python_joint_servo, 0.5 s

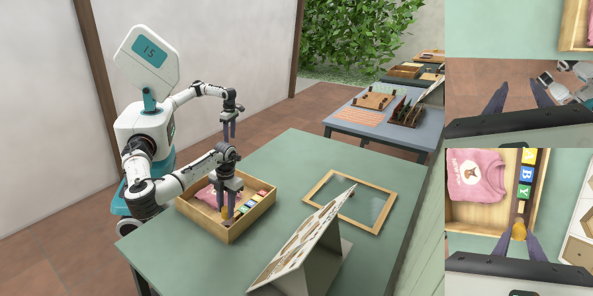R joints 110 75 -100 118 99 -96 -3, 375 -347 117, 0 -1 -100, 72 -69 0, 38. L joints 103 52 -91 110 101 -96 24, 425 231 136, 0 0 -100, -56 -83 0, 60. Torso joints 290. Base. Camera 352 -1090 801, 2 88 -48, 100 -4 -3
right.servo_j([1.915, 1.305, -1.751, 2.062, 1.720, -1.672, -0.049])
right.gripper.move(0.038)
left.servo_j([1.800, 0.910, -1.593, 1.912, 1.762, -1.673, 0.418])
left.gripper.move(0.060)
torso.move(0.290)
base.move(0.000, 0.000, 0.000)

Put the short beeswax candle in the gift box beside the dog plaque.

right.servo_j([1.897, 1.313, -1.837, 2.081, 1.665, -1.578, -0.047])
right.gripper.move(0.031)
left.servo_j([1.800, 0.911, -1.592, 1.913, 1.763, -1.673, 0.417])
